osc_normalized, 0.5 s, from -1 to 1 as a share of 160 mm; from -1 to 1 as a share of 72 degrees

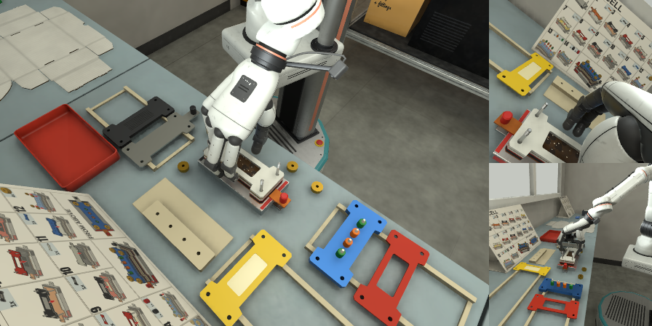R 438 453 68, 2 1 -100, 96 29 2, 62, tips 22 25 177, 34 108 178, 9 109 178, -14 57 93, -30 55 85. Base. Camera 632 753 561, -32 -48 -82, -85 53 2

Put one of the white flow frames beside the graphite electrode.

[0.004, 0.000, -0.087, 0.000, 0.000, 0.000, 0.09, 0.000, 0.000, 0.000, 0.000, 0.000, 0.000, 0.000, 0.000, 0.000, 0.000, 0.000, 0.000, 0.000, 0.000, 0.000, 0.000, 0.000, 0.000]
